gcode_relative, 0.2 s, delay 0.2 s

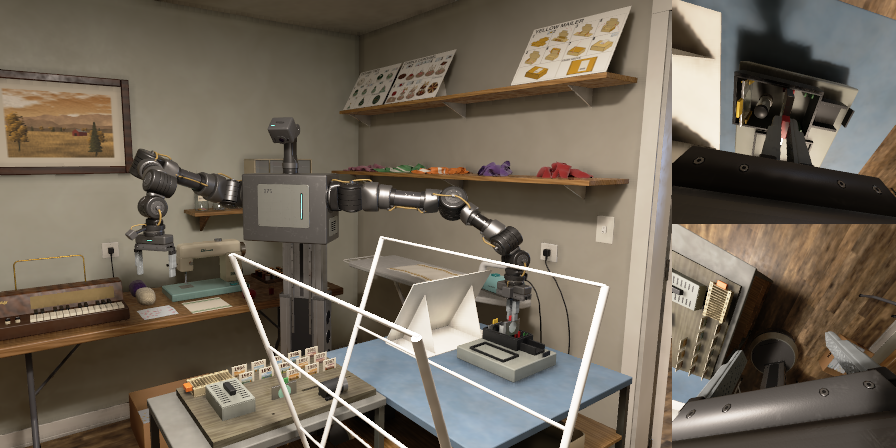R 579 -255 1142, 0 0 -100, 0 -100 0, 110. L 116 859 947, 2 -1 -100, 64 77 1, 9. Base. Camera 1854 716 1502, -95 -28 -14, -28 96 0

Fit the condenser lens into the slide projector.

T2 G91 G1 X0.0 Y0.0 Z0.0 A0.0 B0.0 C0.0 S0.0
